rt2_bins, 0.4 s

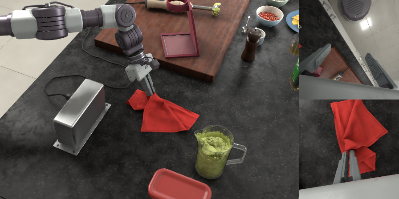R 688 -474 23, 20 -46 -86, -77 -62 15, 6. L 446 -13 317, 0 0 -100, 0 100 0, 104. Camera 325 -1323 1025, 26 62 -74, 93 -36 2

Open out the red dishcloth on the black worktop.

0 123 124 124 165 126 137 187 128 128 128 128 128 128 0
